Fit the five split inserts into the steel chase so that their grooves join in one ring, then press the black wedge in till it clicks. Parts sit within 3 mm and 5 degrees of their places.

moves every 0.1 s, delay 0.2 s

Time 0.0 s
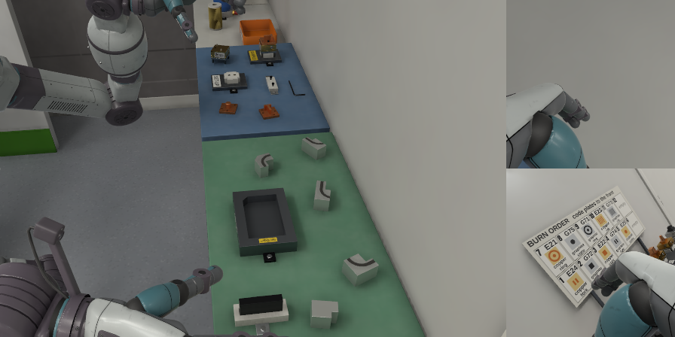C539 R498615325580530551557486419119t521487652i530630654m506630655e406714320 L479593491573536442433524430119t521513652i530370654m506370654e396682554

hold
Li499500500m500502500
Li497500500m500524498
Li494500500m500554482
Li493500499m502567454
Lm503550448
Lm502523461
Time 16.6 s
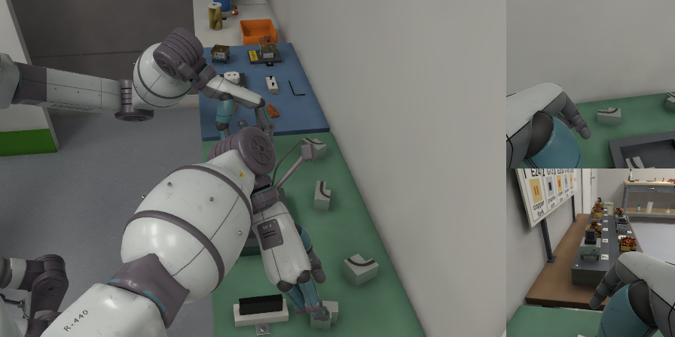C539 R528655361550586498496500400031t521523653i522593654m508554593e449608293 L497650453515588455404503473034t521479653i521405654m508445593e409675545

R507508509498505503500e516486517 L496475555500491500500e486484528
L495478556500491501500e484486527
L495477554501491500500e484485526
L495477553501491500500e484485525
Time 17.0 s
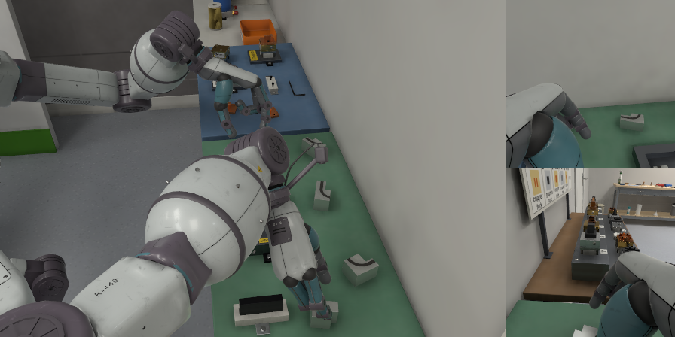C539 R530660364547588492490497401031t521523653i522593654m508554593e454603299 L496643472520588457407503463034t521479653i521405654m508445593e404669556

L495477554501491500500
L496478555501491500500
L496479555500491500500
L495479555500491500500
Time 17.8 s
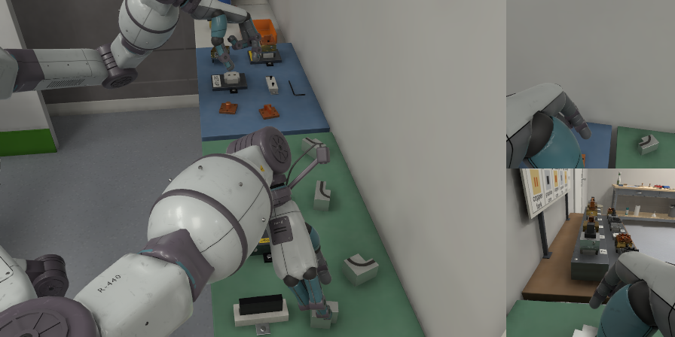C539 R530659364547588493490497401031t521523653i522593654m508554593e454603299 L492624518530588464420503440034t521479653i521405654m508445593e388657575

L495481554500491499500
L496483553500491499500
L497486543500492499500
L497490531500494499500e490491508
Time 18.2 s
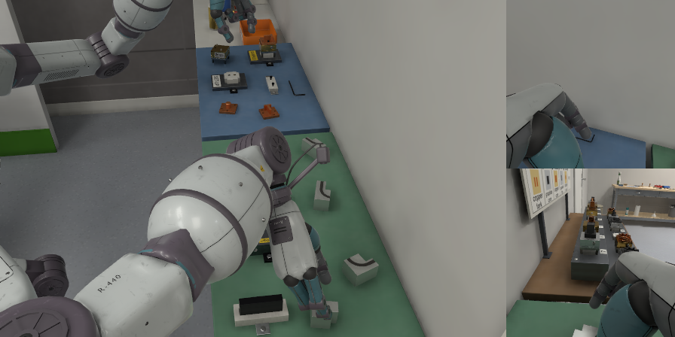C539 R530659364547588493490497401031t521523653i522593654m508554593e454603299 L490616542536588468429503430034t521479653i521405654m508445593e381653580

L498494516500497500500e493494505
hold
hold
L501501499
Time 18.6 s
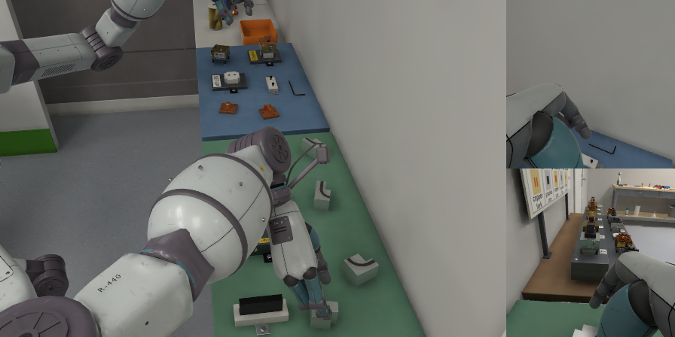C539 R530659364547588493490497401031t521523653i522593654m508554593e454603299 L489612553538587470434503425034t521479653i521405654m508445593e378650583

hold
hold
R500509500
R499519500501501500500 L500500500
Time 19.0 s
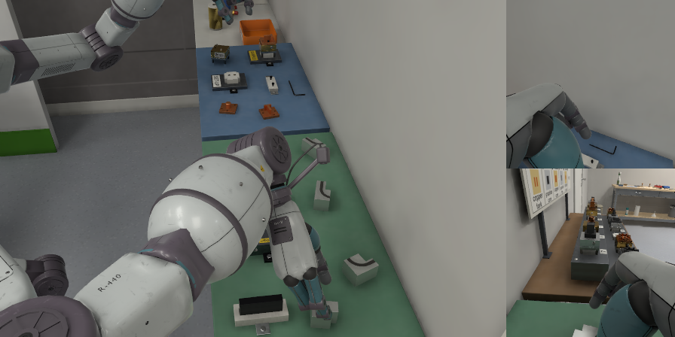C539 R530659364546588493490497401031t521523653i522593654m508554593e454603299 L489612553538587470434503425034t521479653i521405654m508445593e378650583

R500524499
R500522499
R500513500
hold
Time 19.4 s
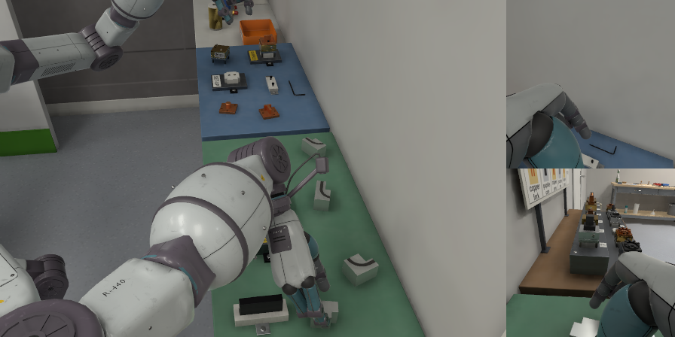C539 R530668364546588493489498401031t521523653i522593654m508554593e455606299 L489612553538587470434503425034t521479653i521405654m508445593e378650583

hold
R500500500
R500501500t500502500i500499500
R500502500500499500500t500505500i500496500
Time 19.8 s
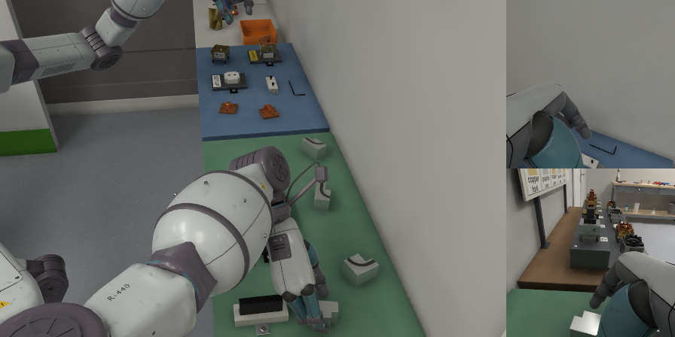C539 R530669364546588493489498401031t521523653i522593654m508554593e455607299 L489612553538587470434503425034t521479653i521405654m508445593e378650583

R500503500t500508500i501492500
Rt500511500i501490500
Rt500511500i501489500
Rt500501500i500499500m501500500
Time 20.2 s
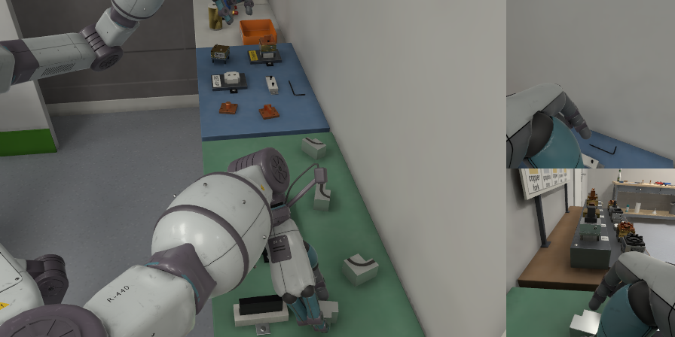C539 R530670364547588493490498401018t522532653i523585655m508554593e455607299 L489612553538587470434503425034t521479653i521405654m508445593e378650583

Rt500506498i500494498m501500498
Rt501513496i502487496m501499496
Rt502519495i503482495
Rt502518495m500500496
R499498500t502519495i503482495m500500496
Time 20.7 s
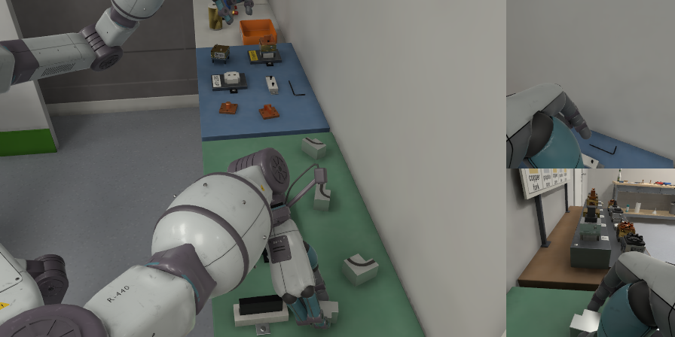C539 R530670364546588493490498401014t521534653i523582654m509554589e455607299 L489612553538587470434503425034t521479653i521405654m508445593e378650583

R499488500m500500496
R499476501499499500500i502481495m500500496e497491498
R498467505499496501500m500500496e496488497
R496464511499490503500e496489498
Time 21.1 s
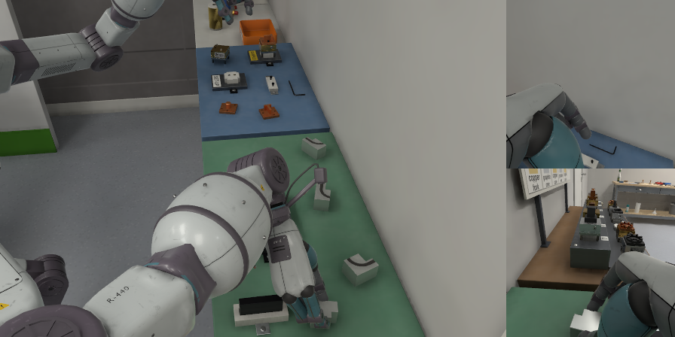C539 R530666364546588493491497400014t521534653i523582654m509554585e454605298 L489612553538587470434503425034t521479653i521405654m508445593e378650583

R492470522498480506500i503482495m500500496e495490497
R488478532497471508500e494492495
R485485537497465509500e493496495
R485488539498463508500m500502498e490496491
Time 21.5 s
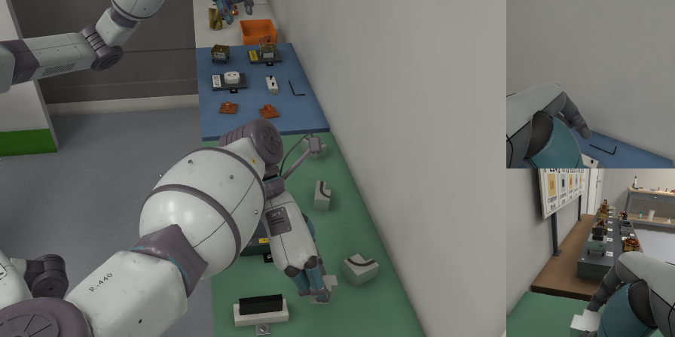C539 R527655371541591500512495401014t521534653i523582654m509554581e452601297 L489612553538587470434503425034t521479653i521405654m508445593e378650583

R485492539500463506500e488501488
R485494539502463504500e486507485
R484497538504462503500e485516485
R485500538506462502500e483515484
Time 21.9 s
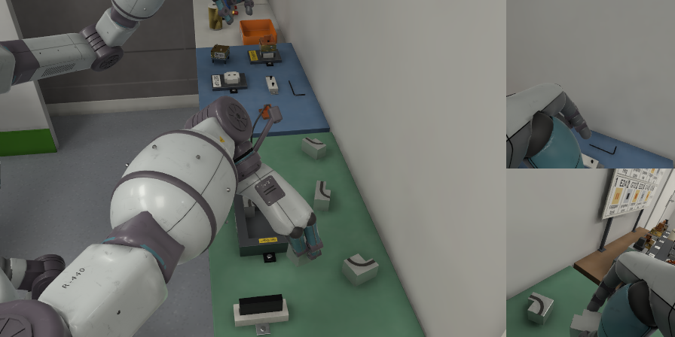C539 R520651388527595515561496421015t521534653i523582654m509556578e449601294 L489612553538587470434503425034t521479653i521405654m508445593e378650583

R485503538507462500500e481514482
R485505539509463498500e481512483
R485509538510464497500
R487510535511467496500
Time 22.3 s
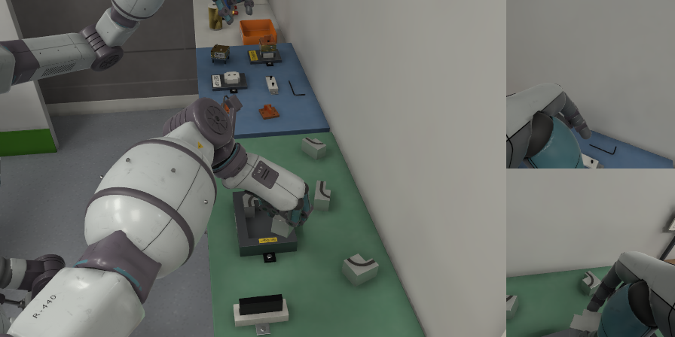C539 R512652407510594533596501471015t521534653i523582654m509556578e443607288 L489612553538587470434503425034t521479653i521405654m508445593e378650583

R490510527510474497500
R493507518508482498500
R496504509506491498500
R499500502503497499500
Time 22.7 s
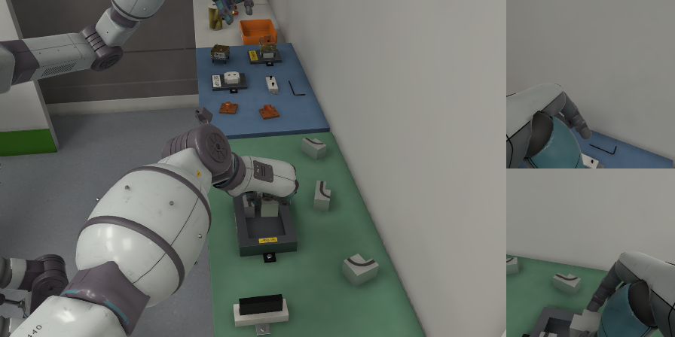C539 R507656419499590544600498507015t521534653i523582654m509556578e440611285 L489612553538587470434503425034t521479653i521405654m508445593e378650583

hold
Rt504519495
R500500500
R500502500501502500500
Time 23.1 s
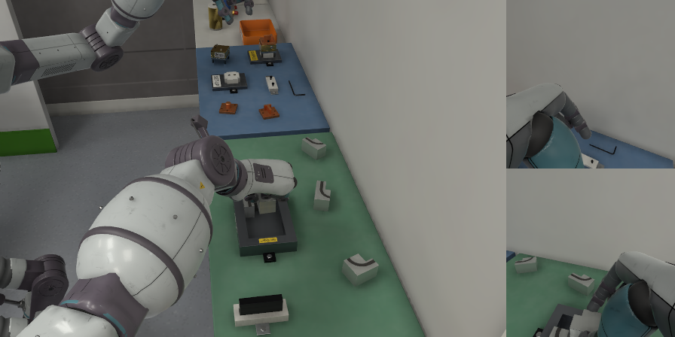C539 R507656421497588547599496512015t521534653i523582654m509556578e439611284 L489612553538587470434503425034t521479653i521405654m508445593e378650583

R500504499501503500500
R500505499501503500500
R500505499
R499505500
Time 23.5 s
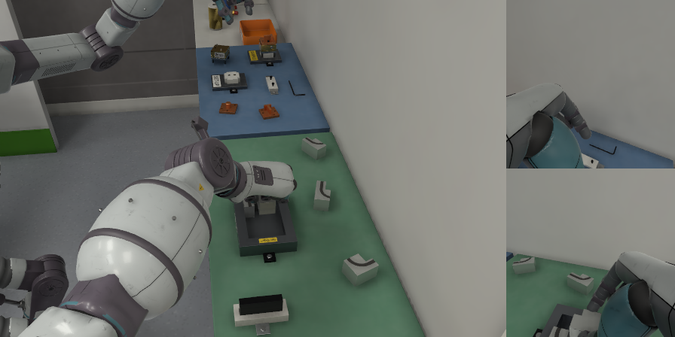C539 R507658421499588548599496509015t522534653i523582654m509556578e439612284 L489612553538587470434503425034t521479653i521405654m508445593e378650583

R499504500
R498504500
R498504500
R498505500
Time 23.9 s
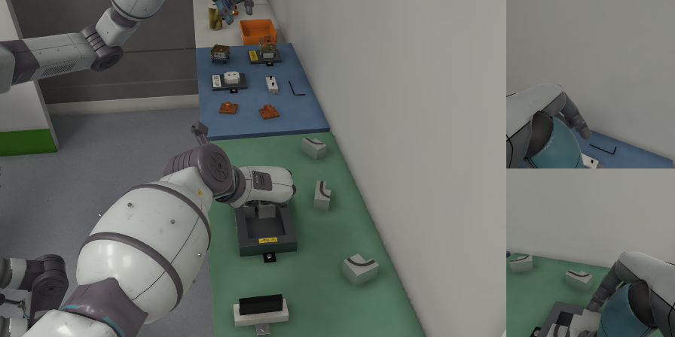C539 R507660421499588548600496509015t522534653i523582654m509556578e438612284 L489612553538587470434503425034t521479653i521405654m508445593e378650583

R498505500
R498504500
R498504500
R498505500
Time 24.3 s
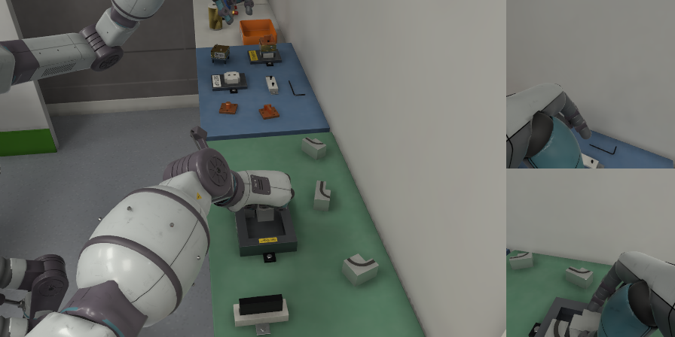C539 R506663421499588548600496509015t522534653i523582654m509556578e438613284 L489612553538587470434503425034t521479653i521405654m508445593e378650583

R499505500
R500505500
R500504500
R500504500
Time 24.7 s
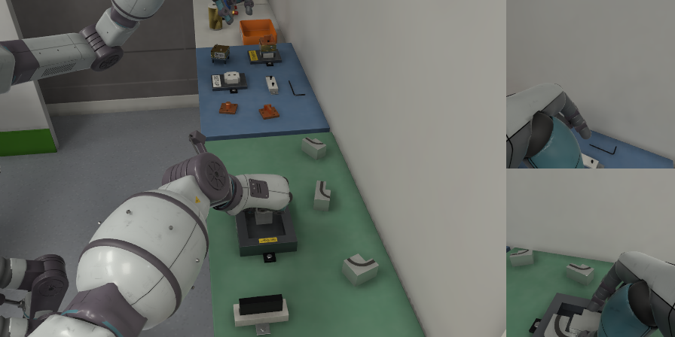C539 R505665421499588548600496509015t522534653i523582654m509556578e438614284 L489612553538587470434503425034t521479653i521405654m508445593e378650583

R500504499
hold
R500500500
hold
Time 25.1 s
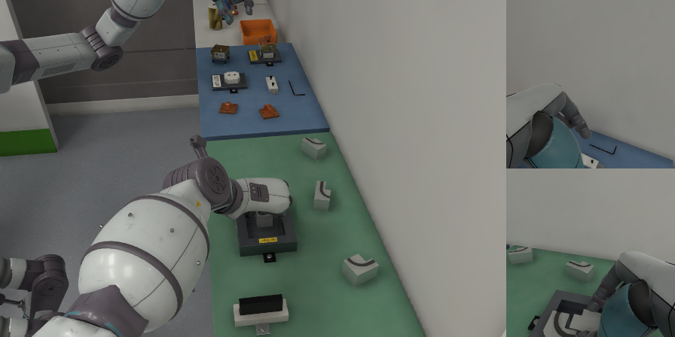C539 R506667421499588548600496509015t522534653i523582654m509556578e438614284 L489612553538587470434503425034t521479653i521405654m508445593e378650583

hold
R500500500t503515496i502486496
R500499500t501505499i501495499
Rt500499500i500501500
R500498500
R499498500t500499500i500501500
